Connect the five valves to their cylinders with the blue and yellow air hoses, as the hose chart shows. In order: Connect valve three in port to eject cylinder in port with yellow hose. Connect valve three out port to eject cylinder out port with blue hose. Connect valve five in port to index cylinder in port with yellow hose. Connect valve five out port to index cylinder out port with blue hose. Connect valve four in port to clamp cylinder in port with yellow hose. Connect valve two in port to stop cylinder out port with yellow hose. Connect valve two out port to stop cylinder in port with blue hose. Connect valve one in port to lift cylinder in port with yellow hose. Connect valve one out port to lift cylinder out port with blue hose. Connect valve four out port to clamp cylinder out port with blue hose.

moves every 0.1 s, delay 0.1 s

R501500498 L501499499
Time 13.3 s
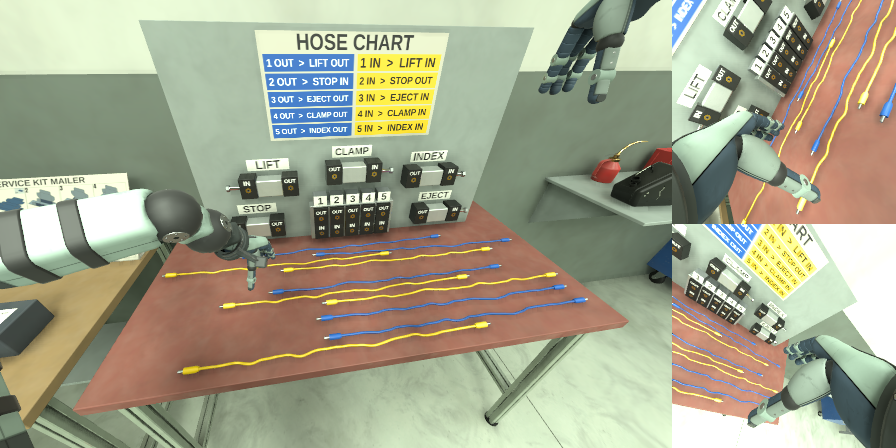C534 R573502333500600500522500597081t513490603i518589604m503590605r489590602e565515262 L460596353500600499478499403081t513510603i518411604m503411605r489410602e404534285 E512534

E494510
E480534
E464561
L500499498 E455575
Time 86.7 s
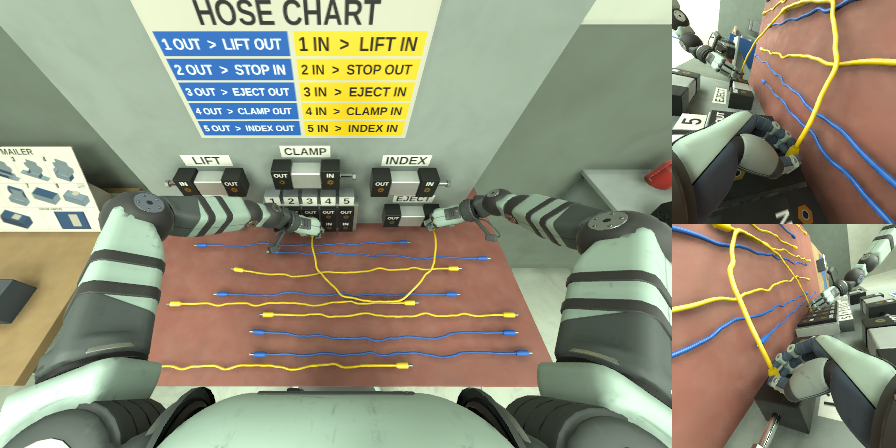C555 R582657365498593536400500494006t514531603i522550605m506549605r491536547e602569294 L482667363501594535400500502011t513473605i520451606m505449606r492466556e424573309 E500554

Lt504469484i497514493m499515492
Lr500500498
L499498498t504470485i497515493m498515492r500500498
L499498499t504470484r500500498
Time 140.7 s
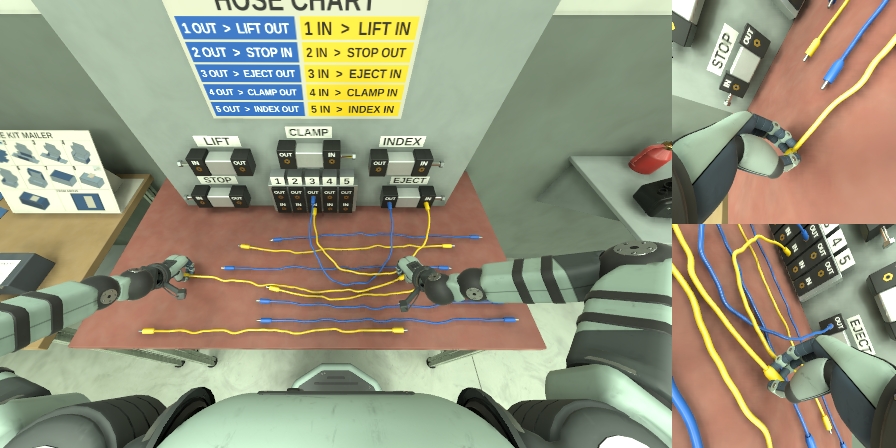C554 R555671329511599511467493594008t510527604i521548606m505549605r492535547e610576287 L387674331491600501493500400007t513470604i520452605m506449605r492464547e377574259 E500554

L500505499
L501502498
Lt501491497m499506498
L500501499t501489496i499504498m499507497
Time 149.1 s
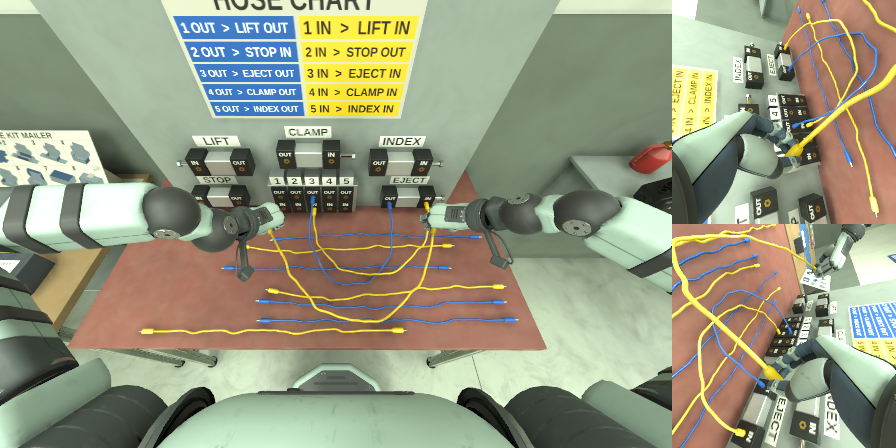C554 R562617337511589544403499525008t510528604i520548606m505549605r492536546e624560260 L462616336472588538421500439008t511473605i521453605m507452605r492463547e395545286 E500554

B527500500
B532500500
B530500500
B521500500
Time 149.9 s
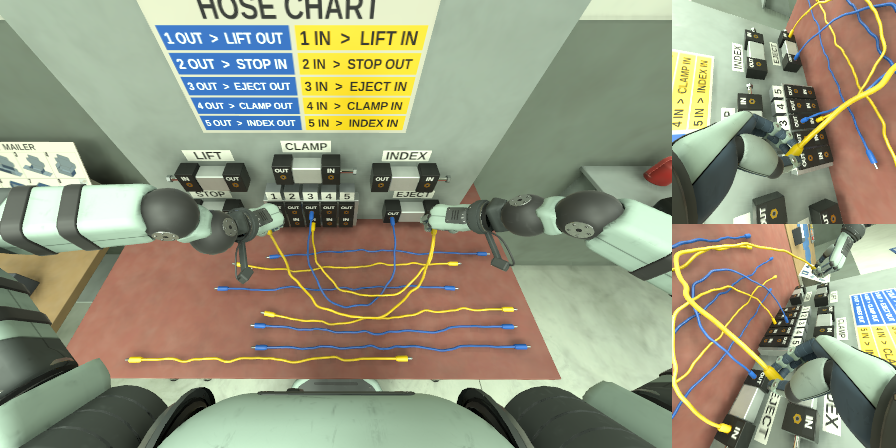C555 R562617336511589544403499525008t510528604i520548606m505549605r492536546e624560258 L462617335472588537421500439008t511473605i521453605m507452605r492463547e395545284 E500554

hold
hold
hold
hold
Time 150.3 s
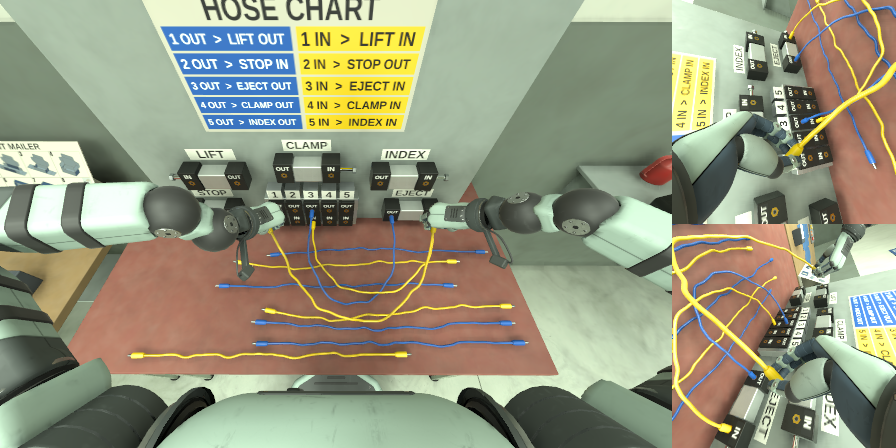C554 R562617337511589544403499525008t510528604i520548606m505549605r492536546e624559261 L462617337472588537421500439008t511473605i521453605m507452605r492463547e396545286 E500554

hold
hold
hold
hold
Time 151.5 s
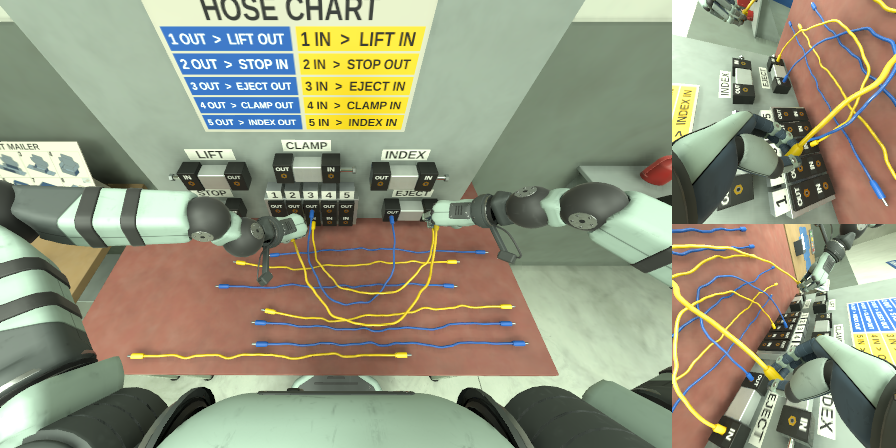C554 R563615338507589544402499518008t510528604i520548606m505549605r492536546e624559260 L476629337479589541411499455008t511473605i521453605m507452605r492463547e402552295 E500554

R503494500499495499500 L535530501500515499500e520528519
R502494501499495499500 L535530501499515499500e521529517
R502495502499496500500 L534531501499515499500
R503497504499495500500 L534531503499514499500
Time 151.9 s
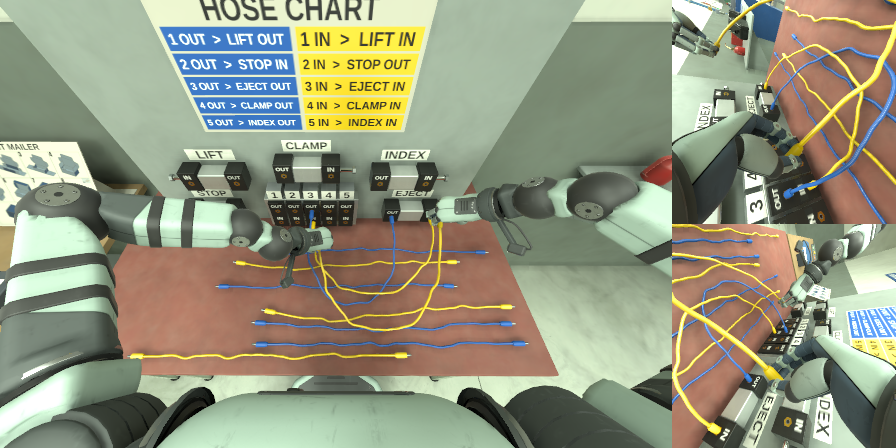C554 R565612339504590543400500510008t510528604i520548606m505549605r492536546e623557261 L494645338490590543402499480008t512473605i521453605m507452605r492463547e415566306 E500554

R503499506498495500500 L533531505498514499500
R502503511495496500500 L527532512494512499500
R501508517492496500500 L520532520491508499500
R499513525490498500500 L510526527489504500500
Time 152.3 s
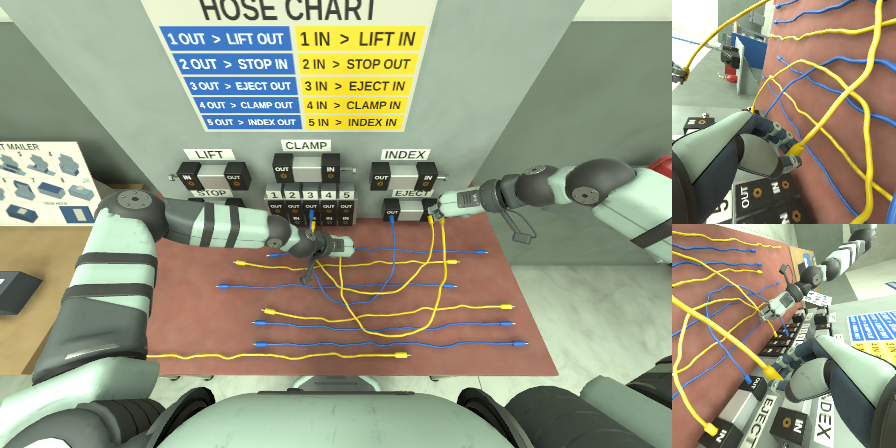C554 R566613343501592538400500503008t510528604i520548606m505549605r492536546e619554269 L508659342499592538400500499008t512473605i521453605m507452605r492463547e429575311 E500554

R499514530489500500500 L502518530489502500500
R499509526491500500500 L498508526491500499500
R498502518494500500500 L498501518494499499500
R498498508 L499498509
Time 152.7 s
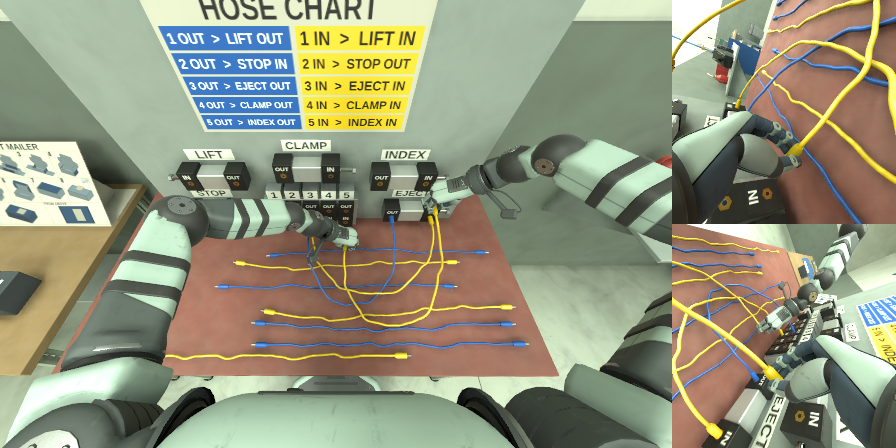C555 R566618353500597525400500501008t510528604i520548606m505549605r492536546e612552280 L510667352500597525400500502008t512473605i521453605m507452605r492463547e436578311 E500554

L500498501500500500500
hold
hold
hold
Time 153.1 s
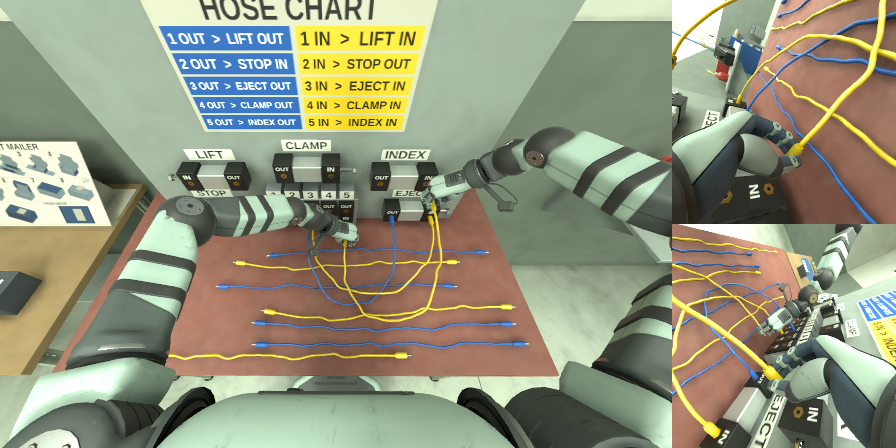C554 R566618356500597523400500501008t510528604i520548606m505549605r492536546e609551284 L510666355501597523400500501008t512473605i521453605m507452605r492463547e438579312 E500554

hold
L498500500
R498499499 L497500500
hold
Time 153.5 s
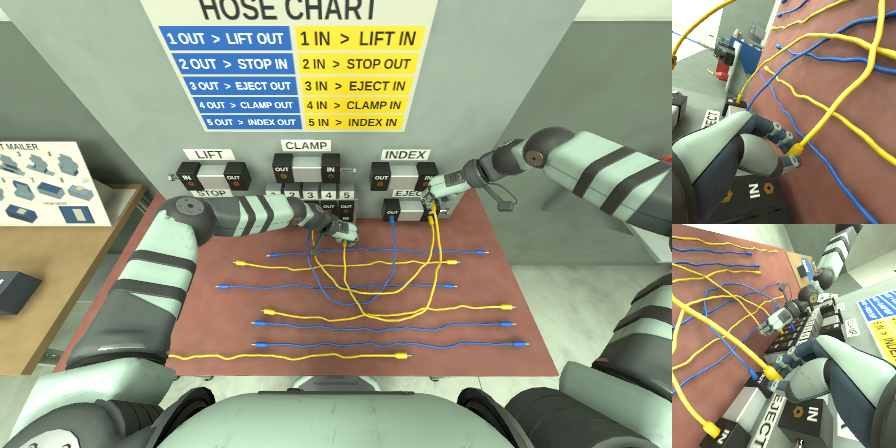C554 R566618356500597523400500501008t510528604i520548606m505549605r492536546e609551284 L510666355501597523400500501008t512473605i521453605m507452605r492463547e438579312 E500554

hold
hold
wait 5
R500499506501501499500 L500498507501498500500e505505500
R500500515502503499500 L500498515501496500500e509507500
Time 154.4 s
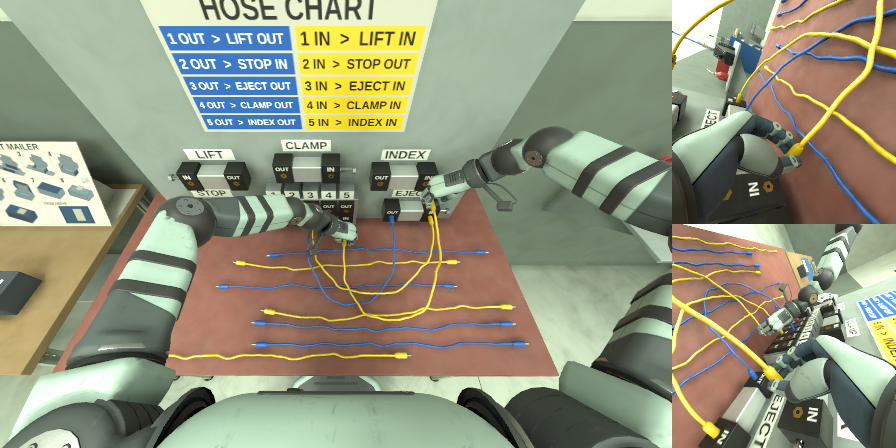C554 R566618357500597523400500502008t510528604i520548606m505549605r492536546e609552284 L509667356500597523400500501008t512473605i521453605m507452605r492463547e438579312 E500554

R500500519503503500500t504523491 L500499518502495500500
R500500519503503500500 L500499519502495500500
R500500516502502500500 L500499516501496500500
R500499512 L499499512501498500500
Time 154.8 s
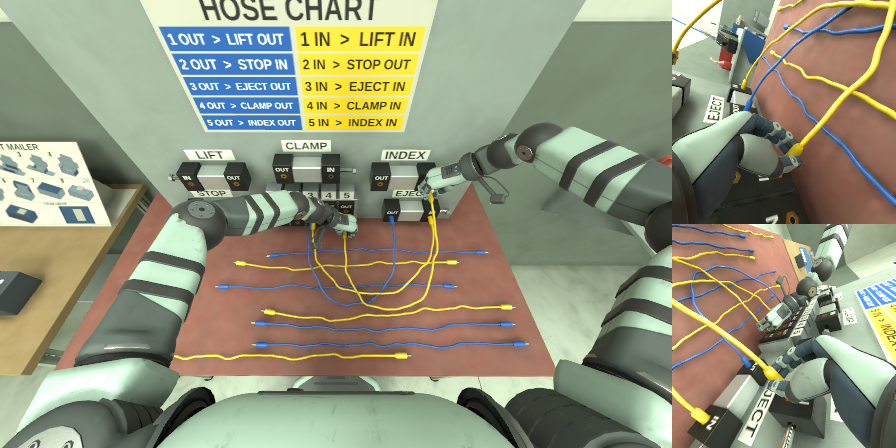C554 R567619366502596527400500506008t510528604i520548606m505549605r492536546e604552289 L510667365498597525400500493008t512473605i521453605m507452605r492463547e443581312 E500554

R499499507 L500499507
R497500502 L500500503
R498500500
hold
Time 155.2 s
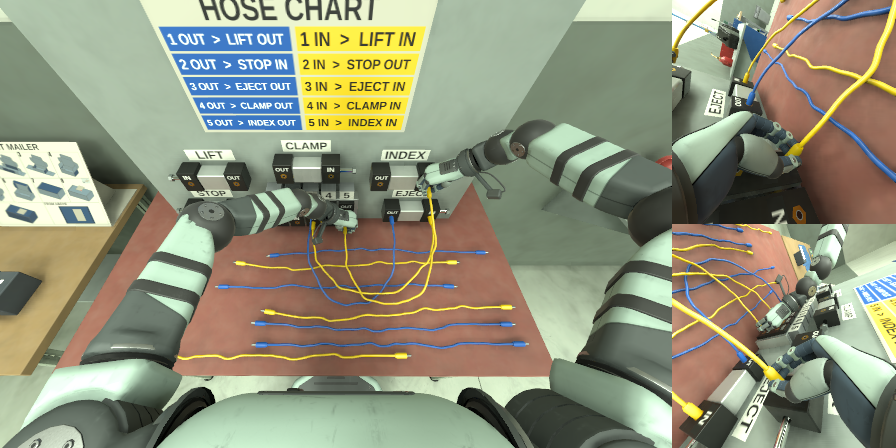C554 R567619368502596527400500506008t510528604i520548606m505549605r492536546e603553291 L510667368498597526400500493008t512473605i521453605m507452605r492463547e446582312 E500554

hold
Lt505476490i497509496m498512494
hold
hold
R499498498 L499498498
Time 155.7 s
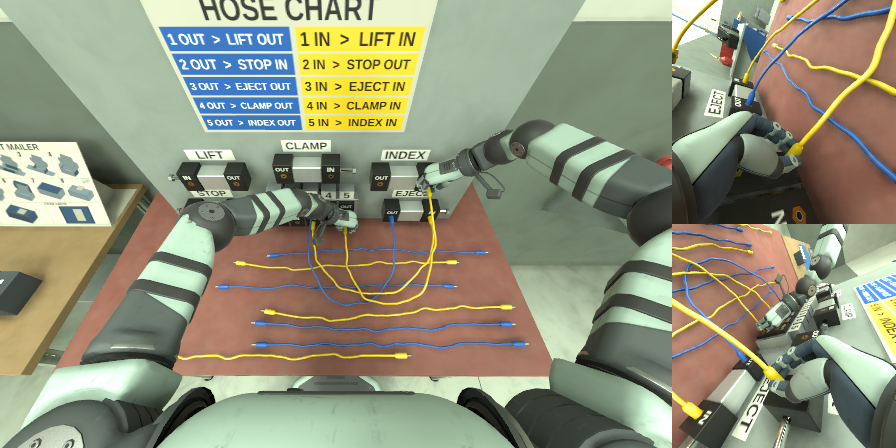C554 R567619368502596527400500506008t510528604i520548606m505549605r492536546e603553291 L510667368498597526400500493008t512473605i521452605m507452605r492463547e446582312 E500554

hold
hold
R499499498 Lt502477491i498511496
hold
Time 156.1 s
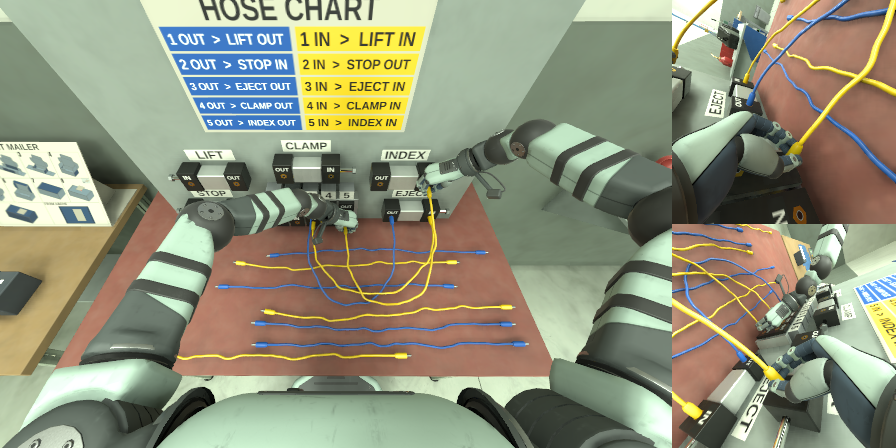C554 R567619368502596527400500506008t510528604i520548606m505549605r492536546e603553291 L510667368498597526400500493008t513473605i520452606m507452605r492463547e445582312 E500554

R498500499500501500500 L499500499500503500500
R497501500500502500500 L499501500501507500500
R497501500500502500500 L499502501501507500500
R497500500 L500501501501504500500
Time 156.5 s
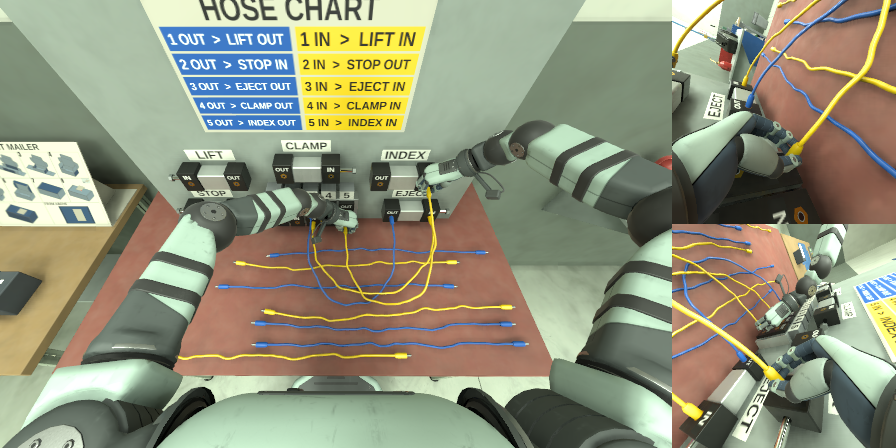C554 R566620369502596527400500508008t510528604i520548606m505549605r492536546e603553291 L510667368500596527400500499008t513473605i522452606m507452605r492463547e447583312 E500554

R497500501 L500500500
R498499501 L499500501
R499499500
hold
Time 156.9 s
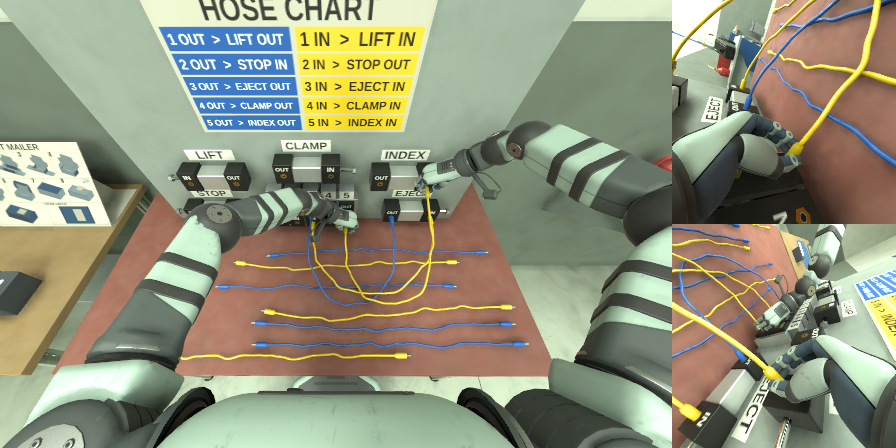C554 R566620369502596527400500509008t510528604i520548606m505549605r492536546e602553291 L511668369500596527400500502008t513473605i522452606m507452605r492463547e448583312 E500554

hold
hold
hold
R499498500502499500500t505527489i497485494m499488494 L499498500501499500500t502473488i496511495m497513493
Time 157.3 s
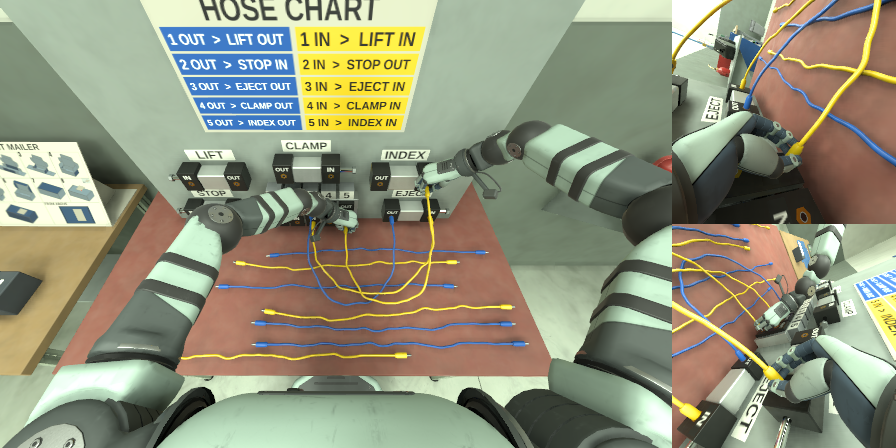C554 R566620370502596527400500508008t510528604i520548606m505549605r492536546e602553292 L511668369500596527400500501008t513473605i522452606m507452605r492463547e449583312 E500554

R499496501505498500500t506529487i497484493m499487493 L499497501502498500500t503471487i496512495m497514493
R499496501505499500500t506529486i497483492 L499497502t503470486i496513494
R500496503503500500500t505529486m499486492 L498497504503499500500i497515494m503511495
R500496504503500500500 L498497505504499500500m504509496
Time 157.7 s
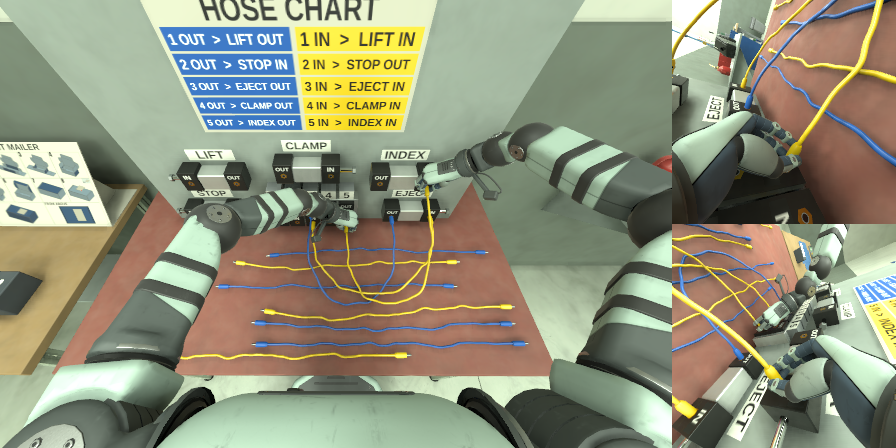C554 R566619370502595531400500507008t511528604i517548606m505549605r492536546e603553291 L511667370500596529400500500007t512472605i520452606m500453604r492463547e448583312 E500554

R500497505504500500500 L497497505504500500500t501471487m502510495
R501497506t503528487i502480492m502487493 L498498506504500500500m500513493
R502498507 L499499507
R502499506t499528486m501489494 L499499507i495515494m499515492
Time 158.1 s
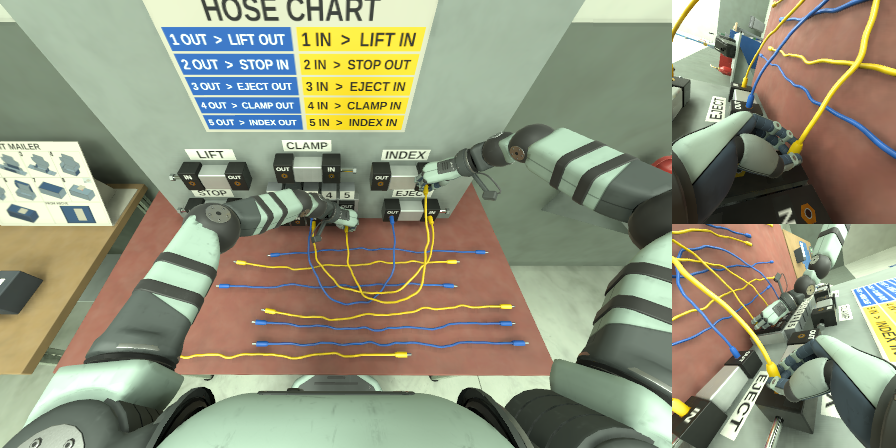C554 R566619372501594535400499506007t514529604i516550606m504547604r492536546e604554292 L511667371500594533400500500007t514472605i522451606m506452605r492463547e448583313 E500554

R501500505t497529486i496483492m497488494 L499499505
R499501503i495485493 L499499504
R499501502 L498499503500500500500t499471486m503510495
R498501501
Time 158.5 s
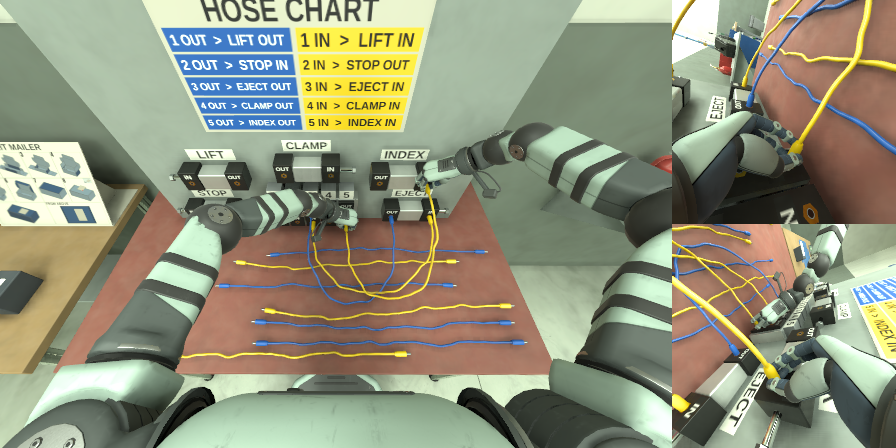C554 R566618373501594535400499506007t512528604i521548606m505548605r492536546e603554292 L511667372500594534400500500007t514472605i522452606m500454605r492463546e448584313 E500554

Lt498471487
L498499503500499499500
Lt497472486m501511494
Rt500522490i497488495m500491495 L499500502t497478491i496512496m501509496
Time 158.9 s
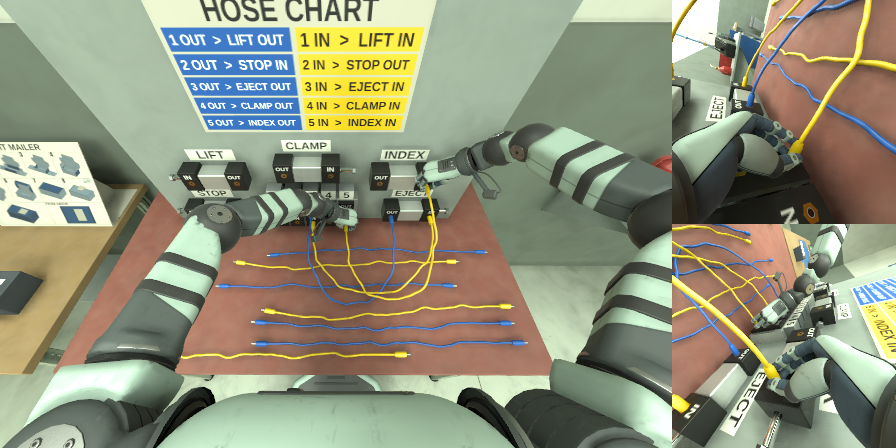C554 R566618372501594535400499506007t512528604i520548606m505548605r492536546e603554292 L511667372500594533400500500007t514472605i522451606m503453605r492463546e448583313 E500554

R499501500t500508498i499496499m500497499 L499500500t499492498i498504499m500503499
R499501499t500499500i500501500m500501500 L498500498t500501500i500499500m499500500
R499501497 L498500497m500499500
R499501496499499499500i500501500m500501500e500504501 L498501496501501500500i500499500
